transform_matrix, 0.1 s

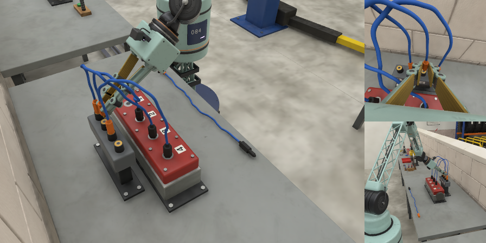R 674 -683 249, 0 -77 -64, -100 0 0, 19. Camera 1327 -846 798, -61 38 -70, 53 85 0
matrix: 0.003 -1.000 0.004 0.674 -0.643 -0.005 -0.766 -0.683 0.766 -0.001 -0.643 0.249; gripper: 0.019

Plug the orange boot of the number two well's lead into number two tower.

matrix: 0.003 -1.000 0.004 0.677 -0.642 -0.005 -0.766 -0.686 0.766 0.000 -0.642 0.242; gripper: 0.000
